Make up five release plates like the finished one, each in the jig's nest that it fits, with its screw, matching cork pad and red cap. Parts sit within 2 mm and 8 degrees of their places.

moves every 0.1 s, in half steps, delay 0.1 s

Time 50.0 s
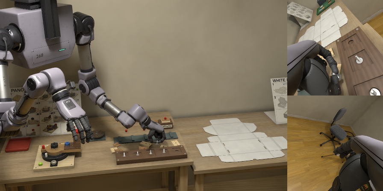C522 R435659547500600500575500434096t515488623i526605624m505606625r484606622l460602603e357664576 L515748676500600500405500470000t515462607i521447609m505457565r488459558l473462553e427674707

L593498468
L584498470
L564500476m500499499r500499499l500499499
L543508484
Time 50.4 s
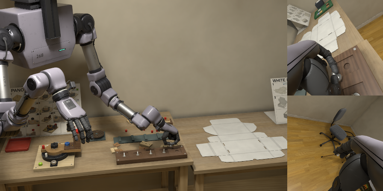C522 R435659547500600500575500434096t515488623i526605624m505606625r484606622l460602603e357664576 L533748670500600500405500470000t515462608i521447609m505456564r488458556l473461552e443672697

L527512491
L511510497
hold
hold
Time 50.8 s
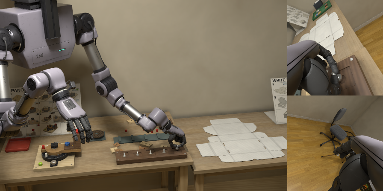C522 R435659547500600500575500434096t515488623i526605624m505606625r484606622l460602603e357664576 L538749668500600500405500470000t515462608i521447609m505455563r488457555l472461551e447670694

hold
L498508499
L498514496
L498514496
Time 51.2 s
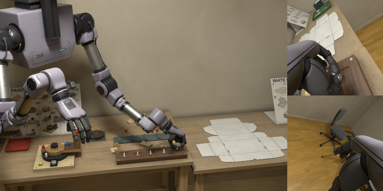C522 R435659547500600500575500434096t515488623i526605624m505606625r484606622l460602603e357664576 L538751668500600500405500470000t515462608i521447609m505455563r488457555l472461551e447670694

L501512498
L503508499
L504506500
L502506501
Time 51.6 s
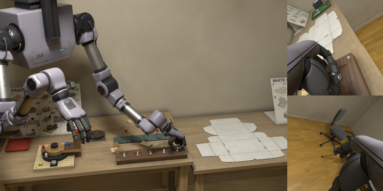C522 R435659547500600500575500434096t515488623i526605624m505606625r484606622l460602603e357664576 L538753668500600500405500470000t515462608i521447609m505455563r488457555l472461551e448670692

L497506501t502496498i500504497l500499500
Lt501498499i500501499
L500500500t500501500i500499500l500501500
L500498500l500501500
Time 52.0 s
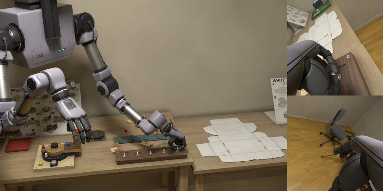C522 R435659547500600500575500434096t515488623i526605624m505606625r484606622l460602603e357664576 L538753668500600500405500470000t515462608i521447609m505455563r488457555l472460551e448670692

L500494500t500501500i500499500
Lt500501500i500499500
Lt500503500i500497500
Lt500504500i500496500
